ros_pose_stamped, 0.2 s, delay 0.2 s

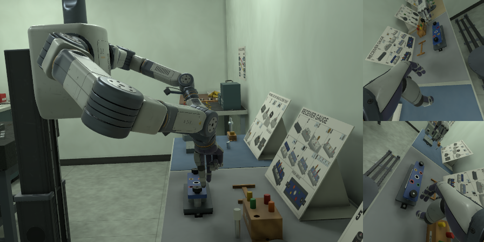R 423 -132 115, 0 0 -100, 19 98 0, 34, tips 15 22 124, 23 71 125, 6 71 125, -10 40 66, -21 39 59. L 410 388 162, 0 0 -100, -43 90 0, 68, tips 15 -5 124, 23 -88 125, 6 -88 125, -10 -40 65, -22 -39 59. Base. Camera 394 -1227 475, -3 99 -16, 100 2 -5
right_pose: {position: {x: 0.4234, y: -0.1320, z: 0.1154}, orientation: {x: 0.096, y: 0.995, z: 0.000, w: 0.002}}
right_gripper: {position: 0.0338}
right_thumb: {thumb_x: 0.0147, thumb_y: 0.0224, thumb_z: 0.1244}
right_index: {index_x: 0.0233, index_y: 0.0711, index_z: 0.1250}
right_middle: {middle_x: 0.0064, middle_y: 0.0715, middle_z: 0.1253}
right_ring: {ring_x: -0.0098, ring_y: 0.0398, ring_z: 0.0663}
right_little: {little_x: -0.0215, little_y: 0.0391, little_z: 0.0595}
left_pose: {position: {x: 0.4103, y: 0.3875, z: 0.1624}, orientation: {x: -0.219, y: 0.976, z: 0.000, w: 0.002}}
left_gripper: {position: 0.0681}
left_thumb: {thumb_x: 0.0151, thumb_y: -0.0051, thumb_z: 0.1242}
left_index: {index_x: 0.0234, index_y: -0.0882, index_z: 0.1255}
left_middle: {middle_x: 0.0062, middle_y: -0.0883, middle_z: 0.1251}
left_ring: {ring_x: -0.0098, ring_y: -0.0398, ring_z: 0.0655}
left_little: {little_x: -0.0215, little_y: -0.0392, little_z: 0.0595}
base: {forward: 0.0000, left: 0.0000, turn_left: 0.000}

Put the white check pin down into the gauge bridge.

right_pose: {position: {x: 0.4708, y: -0.2188, z: 0.1164}, orientation: {x: 0.092, y: 0.996, z: 0.000, w: 0.002}}
right_gripper: {position: 0.0339}
right_thumb: {thumb_x: 0.0147, thumb_y: 0.0223, thumb_z: 0.1244}
right_index: {index_x: 0.0233, index_y: 0.0711, index_z: 0.1249}
right_middle: {middle_x: 0.0063, middle_y: 0.0715, middle_z: 0.1252}
right_little: {little_x: -0.0214, little_y: 0.0392, little_z: 0.0596}
left_pose: {position: {x: 0.4102, y: 0.3869, z: 0.1628}, orientation: {x: -0.219, y: 0.976, z: 0.001, w: 0.002}}
left_gripper: {position: 0.0677}
left_thumb: {thumb_x: 0.0150, thumb_y: -0.0054, thumb_z: 0.1243}
left_index: {index_x: 0.0233, index_y: -0.0881, index_z: 0.1255}
left_middle: {middle_x: 0.0065, middle_y: -0.0888, middle_z: 0.1250}
left_ring: {ring_x: -0.0099, ring_y: -0.0396, ring_z: 0.0653}
left_little: {little_x: -0.0210, little_y: -0.0393, little_z: 0.0588}
